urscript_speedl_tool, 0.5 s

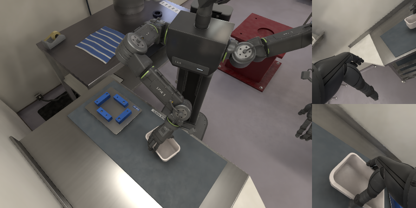R 27 762 319, 0 100 0, -82 0 -57, 81, tips 13 -17 99, 18 89 104, 4 90 103, -10 87 102, -23 85 87. L 503 570 315, 0 100 0, 43 0 90, 81, tips 13 10 103, 18 -89 104, 3 -90 105, -11 -90 102, -24 -88 86. Base. Camera 844, 0 82 57, 100 0 0

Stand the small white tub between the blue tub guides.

speedl(in_tool([0.000, 0.001, -0.001, 0.00, 0.00, 0.00]), a=5) # right
rq_move(4) # right
set_thumb([-0.002, -0.001, 0.000]) # right
set_index([0.000, 0.000, 0.000]) # right
set_middle([0.000, 0.000, 0.000]) # right
set_ring([0.000, 0.000, 0.000]) # right
set_little([0.000, 0.000, 0.000]) # right
speedl(in_tool([0.000, 0.000, 0.000, 0.00, 0.00, 0.00]), a=5) # left
rq_move(0) # left
set_thumb([0.000, 0.000, 0.000]) # left
set_index([0.000, 0.000, 0.000]) # left
set_middle([0.000, 0.000, 0.000]) # left
set_ring([0.000, 0.000, 0.000]) # left
set_little([0.000, 0.000, 0.000]) # left
set_base([0.000, 0.000, 0.000])
